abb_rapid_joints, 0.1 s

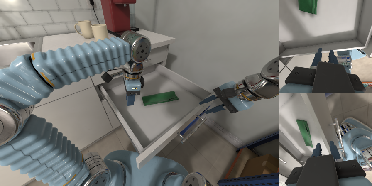R joints 30 -22 24 110 11 78 44, 344 -229 773, 22 34 -91, -77 -52 -38, 31. L joints -30 3 13 99 -18 100 -22, 319 103 781, -6 13 -99, -91 -41 0, 26. Torso joints 184. Camera 52 14 1091, 71 12 -69, 17 -99 0
T_ROB_R: MoveAbsJ [30.1,-22.5,23.8,110.4,11.0,77.9,43.7], vmax, fine, tool0;
T_ROB_R: g_MoveTo 31.4;
T_ROB_L: MoveAbsJ [-30.0,2.6,13.4,99.3,-18.2,99.7,-21.7], vmax, fine, tool0;
T_ROB_L: g_MoveTo 26.0;
Set_torso [183.7];

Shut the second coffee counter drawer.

T_ROB_R: MoveAbsJ [25.4,-27.8,7.5,120.7,20.0,76.1,23.0], vmax, fine, tool0;
T_ROB_R: g_MoveTo 34.4;
T_ROB_L: MoveAbsJ [-30.1,2.7,13.4,99.2,-18.2,99.8,-21.6], vmax, fine, tool0;
